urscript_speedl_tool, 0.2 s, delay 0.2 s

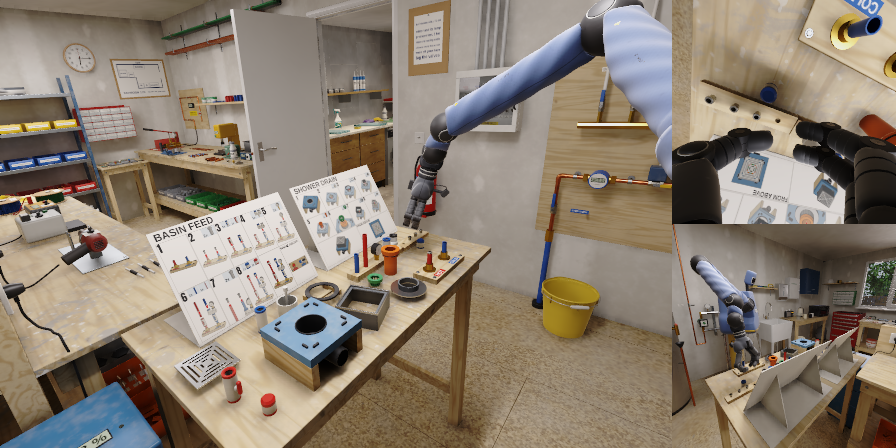R 240 461 1176, -25 97 8, -37 -2 -93, 24, tips 0 -24 159, 15 23 160, -15 22 160. Base. Camera 560, -2 35 94, 100 7 0

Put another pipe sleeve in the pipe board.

speedl(in_tool([-0.036, -0.083, 0.096, -0.16, 0.50, -0.28]), a=5)
rq_move(215)
set_thumb([0.000, 0.000, 0.000])
set_index([0.000, 0.000, 0.000])
set_middle([0.000, 0.000, 0.000])
set_base([0.000, 0.000, 0.00])
